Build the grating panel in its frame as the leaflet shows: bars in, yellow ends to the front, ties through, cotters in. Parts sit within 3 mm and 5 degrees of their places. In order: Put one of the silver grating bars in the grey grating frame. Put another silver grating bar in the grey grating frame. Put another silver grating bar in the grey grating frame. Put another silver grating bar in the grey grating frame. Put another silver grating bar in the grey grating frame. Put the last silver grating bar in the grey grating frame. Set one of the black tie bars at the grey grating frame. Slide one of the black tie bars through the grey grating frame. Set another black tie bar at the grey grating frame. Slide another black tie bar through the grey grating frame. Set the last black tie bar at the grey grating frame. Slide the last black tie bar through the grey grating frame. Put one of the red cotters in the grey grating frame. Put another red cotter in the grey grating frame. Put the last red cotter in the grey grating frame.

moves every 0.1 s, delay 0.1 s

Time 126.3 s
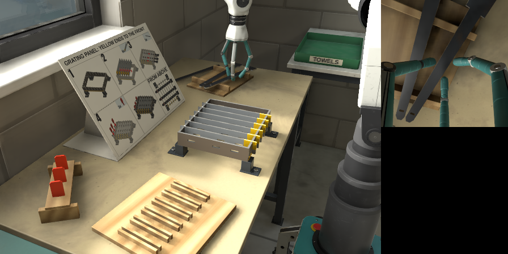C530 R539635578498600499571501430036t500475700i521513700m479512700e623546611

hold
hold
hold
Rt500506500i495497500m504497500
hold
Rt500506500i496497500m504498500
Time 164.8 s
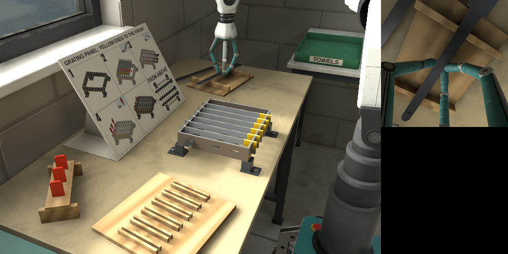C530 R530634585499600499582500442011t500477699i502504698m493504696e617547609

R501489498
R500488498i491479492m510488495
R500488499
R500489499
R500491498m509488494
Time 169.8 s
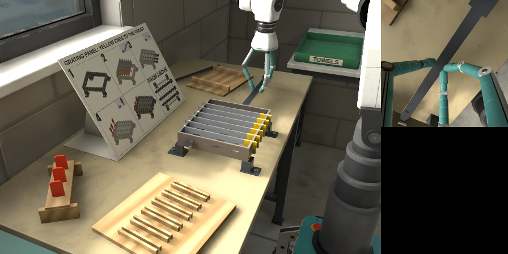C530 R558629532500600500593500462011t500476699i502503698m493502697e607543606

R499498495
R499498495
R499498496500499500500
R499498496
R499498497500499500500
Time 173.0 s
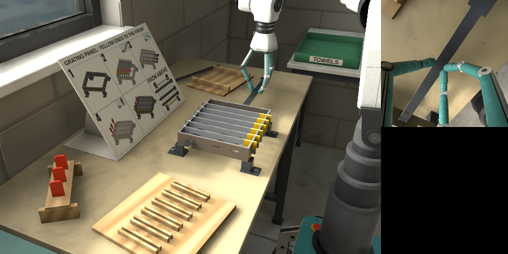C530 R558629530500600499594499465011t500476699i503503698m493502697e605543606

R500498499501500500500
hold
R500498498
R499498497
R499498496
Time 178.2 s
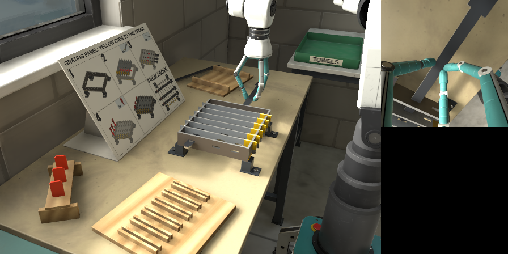C530 R550629514501600500594499465011t500476699i503503698m493502697e585543596

R498498493
R498498493e497497497
R498499493
R498498493
R498499493
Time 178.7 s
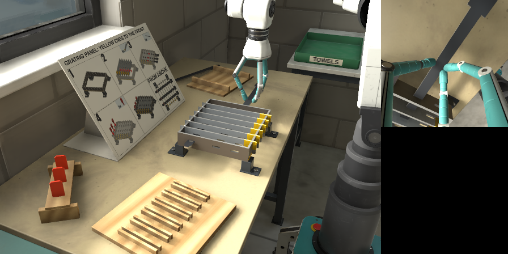C530 R549629512501600500594499465011t500476699i503503698m493502697e583542594

R498499493
R498498493
R498497492
R497497493
R497498493
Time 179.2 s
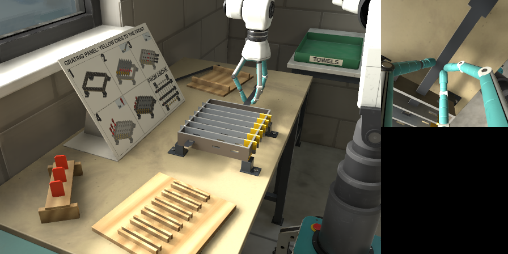C530 R548629509501600500594499465011t500476699i503503698m493502697e580542592

R498499493
R498499493
R498498493
R498498493
R498498493
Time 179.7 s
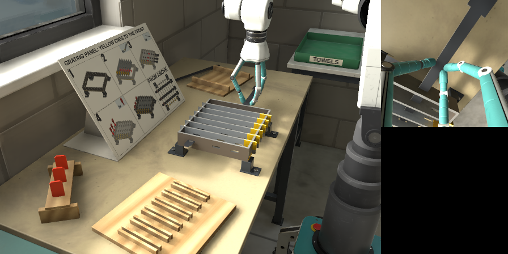C530 R547629506501600500594499465011t500476699i503503698m493502697e578542590

R498498493
R497498493
R498498493
R498498493
R498498493
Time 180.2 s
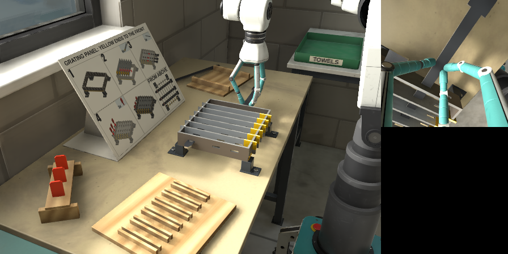C530 R546629504501600500594499465011t500476699i503503698m493502697e575542588

R498498493
R498498494
R499498495
hold
R500498497
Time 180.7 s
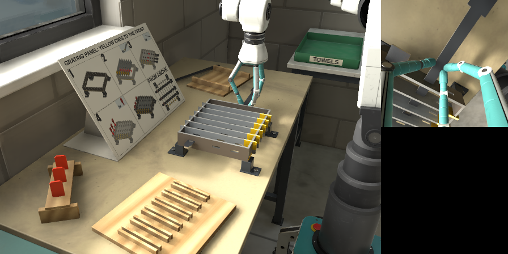C530 R545629502501600500594499465011t500476699i503503698m493502697e573542586

hold
hold
hold
R501498503t500522493i493486494m507491496
R501499507t500509498i498493498m502495499
R501499507t500499500i501500500m499500500
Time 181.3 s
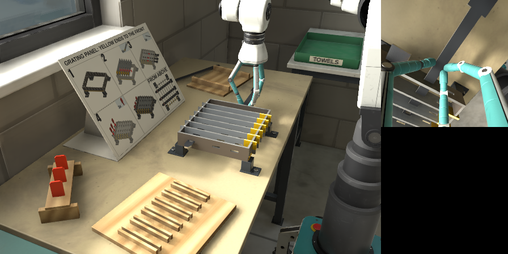C530 R545629502501600500594499465011t500476699i503503698m493503697e573542586

R501498504t500499500i501500500m499500500
R501493503t500498500i502500500m499500500
R502487504t500500499i500498500m501498499
R504481508499500501500t500498500i502499500m499499499
R507478512498498501500t500502500i501499499m500499499
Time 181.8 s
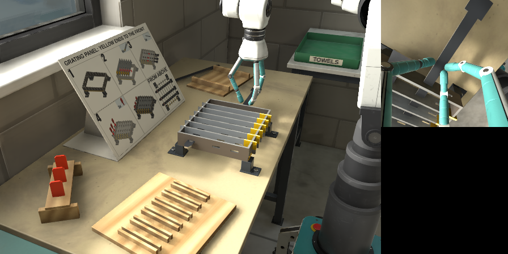C530 R545626505501600500594500465015t500474698i504504699m491504697e576541588

R511482522494494503500i505502500m495504501
R514489530489489506500t500500501i509504501m495505503
R516496536486487508500t500504501e580516546
R516499538486486509500t500510501i502501501m501500502
R515500537486486510500t500512500
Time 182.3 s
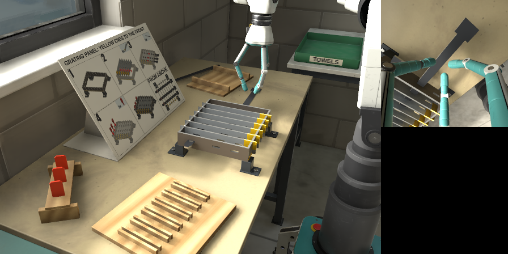C530 R550620516494599486597503477023t500477699i513508700m486508700e596542601

R515499536486485510500t500503499i492495498m507496498
R516500536487486511500t500502500i498499500m503498500
R516501536487486512500t500504500i496498500m504497500
R515505536488486513500t500504501i497498501m503498501
R513509534489487512500t500505500i496497500m505497500
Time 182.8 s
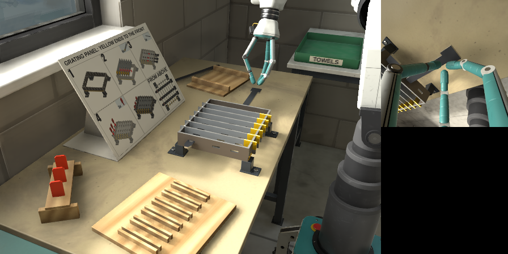C530 R557620531484591463599516496007t500488699i508505700m492504700e635551612

R509516523492491509500t500505500i495497500m505497500
R505520512495495505500t500506500
R502520502t500505500
R500515499t500504499i494497498m506497498
R500508498t500510496i486492494m514492494
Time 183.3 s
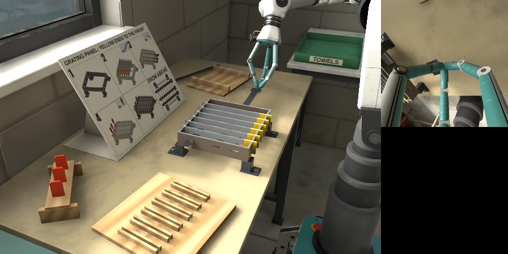C530 R560627539479585452596526505000t500493700i505503701m495503701e654556611

R500503498t500517492i477487488m523487488
Rt500521490i472484484m529484484
hold
Rm528484485
hold
R499499497
R498499495
R497499493
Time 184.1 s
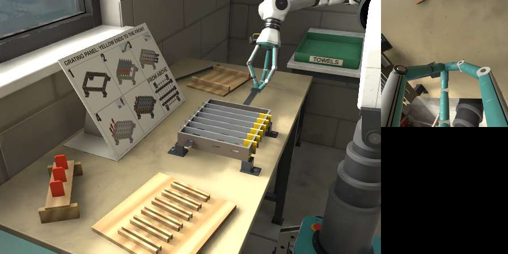C530 R559628538479585452596526505000t500496698i504502700m496502700e654556611

R497498492
R497498492e496497500
R497498492
R497499492
R498499492
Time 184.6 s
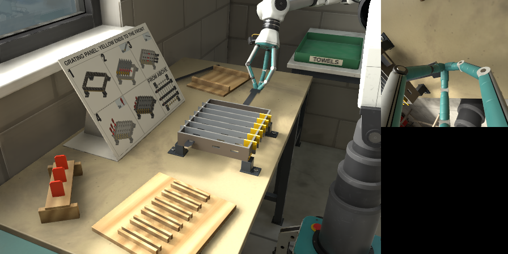C530 R558628535479585452596526505000t500496698i504502700m496503700e650556611

R497499492
R497499492i472484485
R497498492
R497498492
R497498492
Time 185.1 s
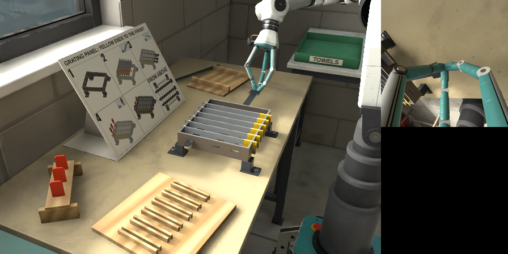C530 R557628533479585452596526505000t500496698i504502700m496503700e648556611

R497498492
R497498492
R497499492
R497499492
R497499492
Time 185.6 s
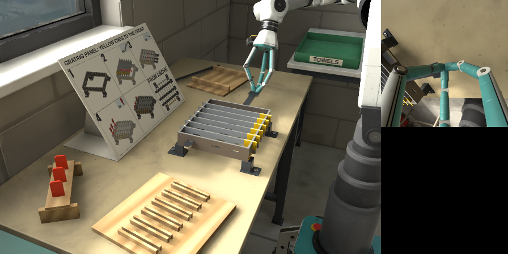C530 R555628530479585452596526505000t500496698i504502700m496503700e645557612

R497499492
R497499492
R498499492
R498499491
R498499491
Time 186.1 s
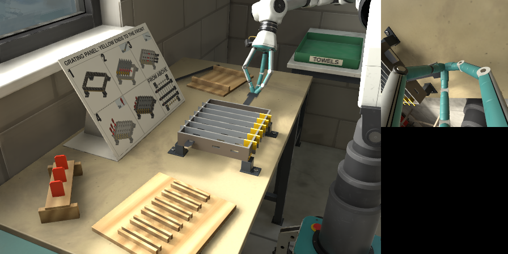C530 R554628527479585452596526505000t500496698i504502700m496503700e641557612

R498499492
R498499492
R498499492
R497499492
R497499493
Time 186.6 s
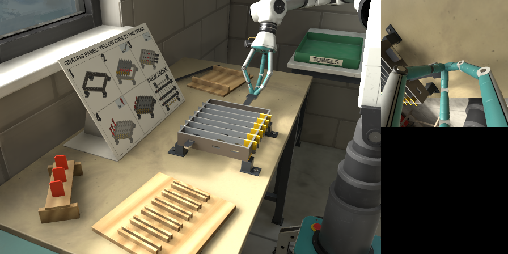C530 R553628524479585452596526505000t500496698i504502700m496503700e638557612

R497499493
R498499493
R498499492e496497501
R498499492
R497499492
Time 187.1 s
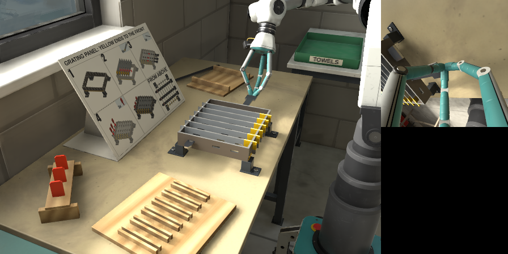C530 R552628522479585452596526505000t500496698i504502700m496503700e635557612

R497499492
R497499492
R497499492
R497500491
R497500491
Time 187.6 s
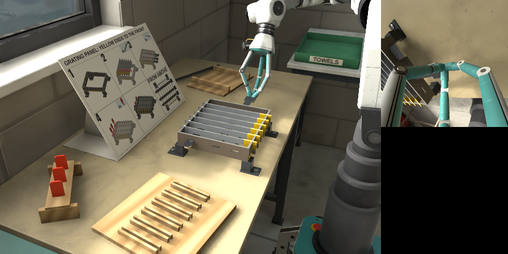C530 R550628519479585452596526505000t500496698i504502700m496503700e632557612

R498500491
R498499492
R498499492
R498499492
R497499492
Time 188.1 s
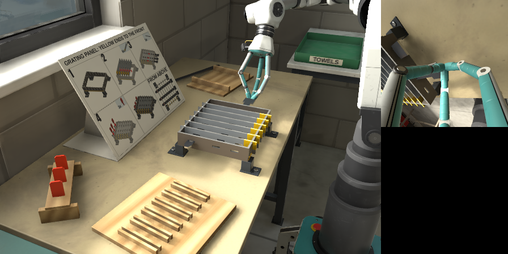C530 R549628515479585452596526505000t500496698i504502700m496503700e627557611

R497498492
R497498491
R497498491
R498499492
R498499492
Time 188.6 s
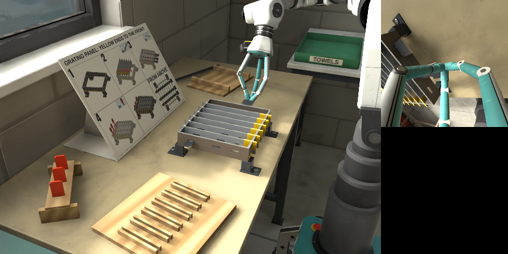C530 R548628512479585452596526505000t500496698i504502700m496503700e624557611

R498500492
R497500491
R497500491
R497499492
R498499492
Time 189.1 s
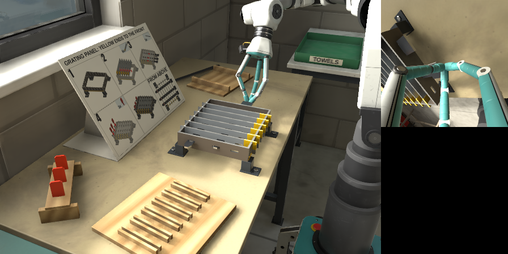C530 R547628509479585452596526505000t500496698i504502700m496503700e621558610

R498499492
R498499492
R498499492
R497499492
R497499492
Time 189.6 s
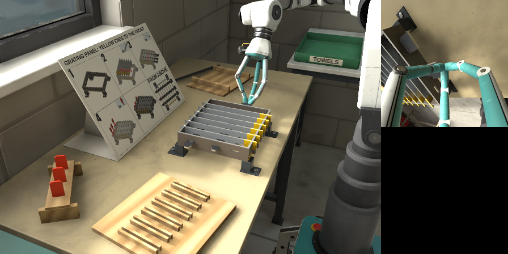C530 R546628506479585452596526505000t500496698i504502700m496503700e616558609

R497499493
R498500494
R499500495
R499500495
hold
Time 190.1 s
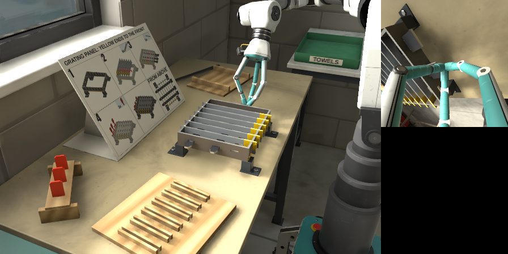C530 R544628504479585452596526505000t500496698i504502700m496503700e614558609

R499499496
R499499496
R499499495
hold
R499499496
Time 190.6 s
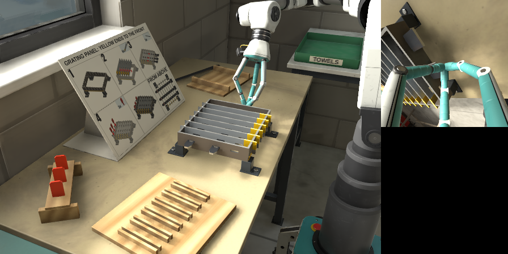C530 R544628503479585452596526505000t500496698i504502700m497503700e613558608

R499499495
R499499494
R499499494
R500499498
hold
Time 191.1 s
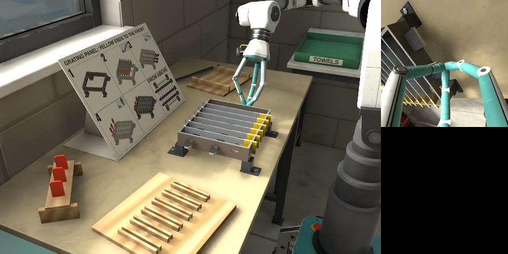C530 R544628503479586452596526505000t500497698i505502700m498504700e612558608

hold
hold
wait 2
R502493502502499500500
R504487508504499499500t500515494i475486487m522485488
R505480517508496499500t500517493i474485486m525485486
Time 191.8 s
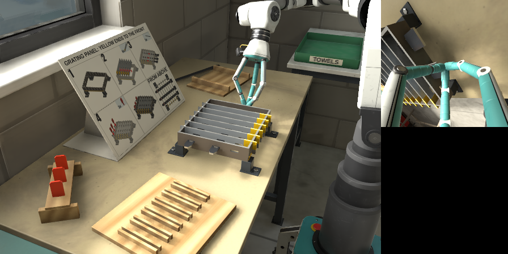C530 R544628503480586453596526505000t500496698i504502700m497503700e612558608

R504477524510493499500m526484486
R500479530513489500500t500512495i480489490m519488490
R496484532514485500500t500503499i493496496m507495496
R492489532514482500500t500493501i505503499m494503499
R490491531514481500500t500497501i503502499m497501499
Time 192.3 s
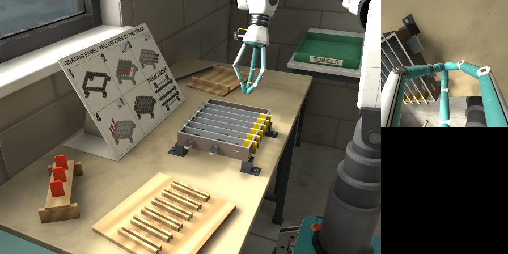C530 R545620515485592464595524521000t500495698i504502700m496503700e613551609

R489492531514481500500t500493501i506504500m493504500
R490492531514481500500t500497500i503502500m497502500
R491493532513481499500t500492500i507504500m493504500
R492494532513481498500t500498500i502501500m498501500e494488498
R491494532512480498500t500493500i506503500m494503500
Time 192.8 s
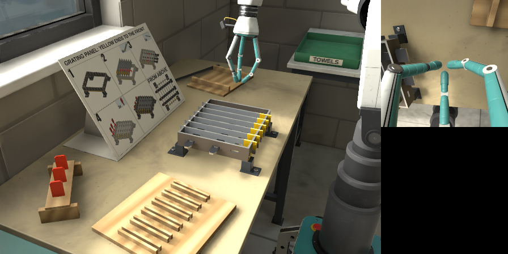C530 R542618532493598480584516552014t500486699i511507699m489507699e609546607

R489495531511480498500t500497500i503502500m497502500
R486496531510479498500t500493500i507504500m493504500
R486498530508479498500t500498500i503502500m497502500
R484499529506478499500t500493500i506503500m494504500
R483501528504478499500t500497500i502501500m498501500
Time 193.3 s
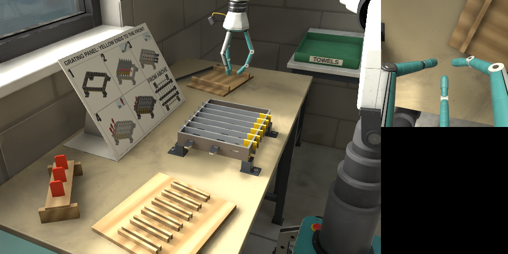C530 R537617548500600495564504577031t500478699i519511699m481511699e605543606

R482502527502478500500t500493500i506504500m494503500
R482503527501478500500t500497500i503502500m498501500
R481503527501478501500t500493500i506504500m494504500e500501500
R481503527501478501500t500498500i502501500m498502500
R481503526501478501500t500493500i506503500m494504500
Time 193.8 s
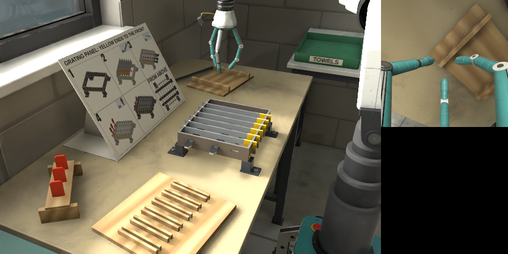C530 R529618562502600498534501594047t500470700i526515699m475515699e604544605

R481504526501478500500t500498500i502501500m497501500
R480503525501478500500t500493500i506504500m493503500
R480502525500478500500t500498500i502501500m497501500
R480502525500479500500t500493500i507504500m494504500
R481503525500479501500t500498500i503501500m498501500
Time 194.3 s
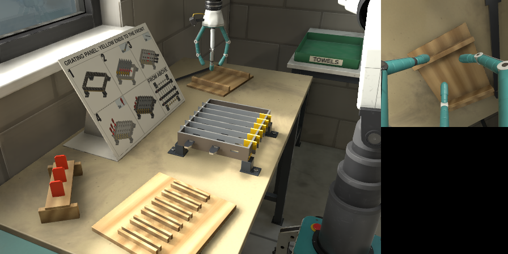C530 R520620576502600499501501600063t500462700i532519699m467519699e601545604

R481503525501478501500t500493500i507504500m494504500
R481503526501478501500t500498500i502501500m498501500
R480503526501478500500t500493500i506504500m494504500
R480503526501478500500t500497500i502501500m498501500
R481503525501478501500t500493500i506504500m494504500
